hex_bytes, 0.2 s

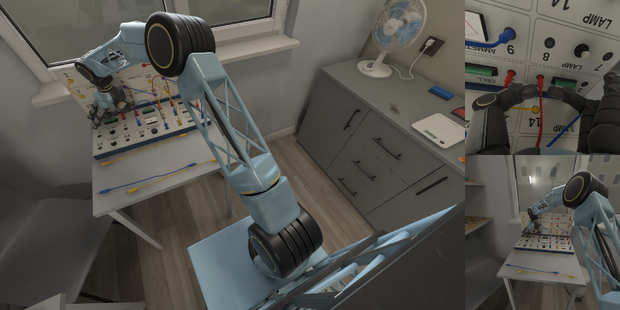R -541 621 716, -19 96 22, -82 -4 -56, 17, tips 0 -21 158, 30 116 164, 0 19 160, -30 118 163. Base. Camera 693, 0 80 60, 100 0 0

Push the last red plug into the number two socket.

79F8316027F7809802DB680080080080083F7C78007F27FC8008107F4800800800
